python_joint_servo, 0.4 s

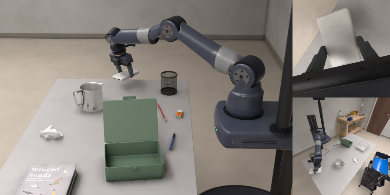R joints 32 75 25 -20 81 98, 589 -416 69, -18 -28 -94, -81 59 -1, 68. Torso joints 455. Camera 368 1576 887, 5 -90 -43, -100 -6 -1
arm.servo_j([0.556, 1.315, 0.438, -0.344, 1.407, 1.705])
arm.gripper.move(0.068)
torso.move(0.455)

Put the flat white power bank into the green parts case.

arm.servo_j([0.543, 1.252, 0.514, -0.345, 1.389, 1.688])
arm.gripper.move(0.055)
